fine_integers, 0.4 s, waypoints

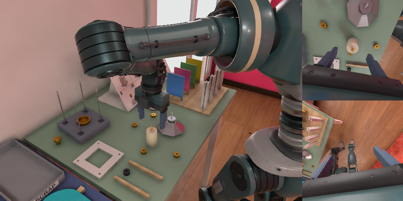R 357 -215 383, 0 0 -100, 0 -100 0, 110. L 170 398 108, 0 0 -100, -72 -69 0, 80. Base. Camera -458 493 614, 82 -12 -55, -15 -99 0
35718,-21454,38305,31415,1,-3,11000,17044,39798,10781,-28898,12274,-22,7972,0,0,0

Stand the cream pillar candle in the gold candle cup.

35707,-21462,38309,31417,-1,0,11000,16990,39731,10438,-28904,12278,-28,7972,-2,5,-2
